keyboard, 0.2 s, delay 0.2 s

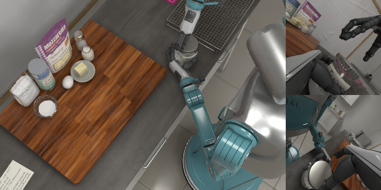R 177 1210 738, 0 100 0, -49 0 -87, 96, tips 15 -12 123, 21 106 124, 4 106 125. L 176 1313 738, 35 8 93, 94 1 -35, 95, tips 14 13 122, 21 -101 126, 4 -94 125. Camera 1395, 0 93 38, 100 0 0

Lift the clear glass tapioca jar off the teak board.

R> f5 L> f3 x15
